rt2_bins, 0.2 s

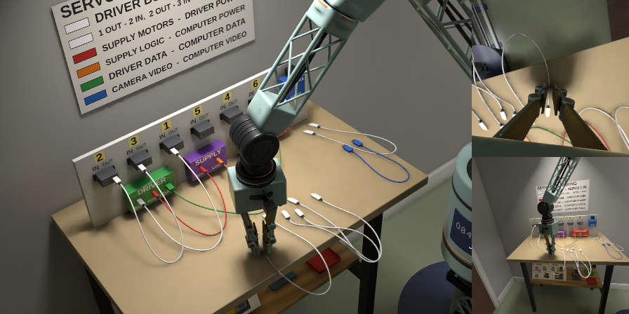R 700 -205 24, -1 -3 -100, 91 -41 0, 14. Base. Camera 1314 684 1198, -41 -65 -64, -81 59 -8

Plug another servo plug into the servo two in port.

0 127 125 149 127 128 130 194 128 128 128
